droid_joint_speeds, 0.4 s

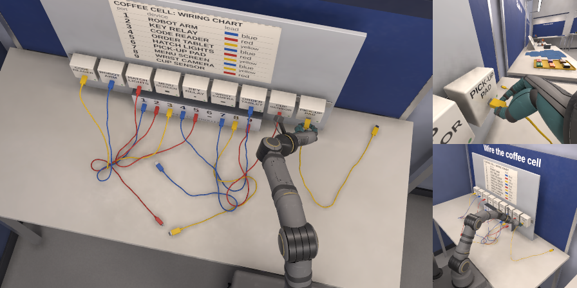R joints -16 31 5 87 108 -57 -11, 636 50 189, 76 0 -64, -1 -100 -1, 5, tips 12 26 104, 13 50 105, 5 37 54. Torso joints 508. Base. Camera -86 193 1755, 36 7 -93, 20 -98 0

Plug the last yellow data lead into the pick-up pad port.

[0.00, 0.09, 0.02, -0.14, 0.09, -0.07, 0.02, 1.00, 0.004, 0.025, -0.017, 0.008, -0.023, -0.017, 0.000, 0.003, -0.004, 0.000, 0.000, 0.000, 0.000]
